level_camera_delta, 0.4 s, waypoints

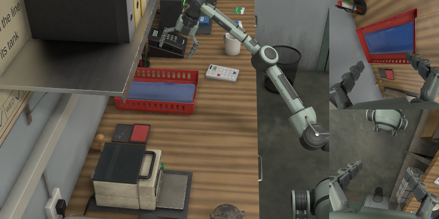R 765 1013 1683, 0 100 0, -99 0 14, 116. L 16 1020 1710, -38 92 6, 91 38 -13, 116. Camera 1256, -2 61 79, 100 3 0

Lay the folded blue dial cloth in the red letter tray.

R500501500 L504498499499500499500
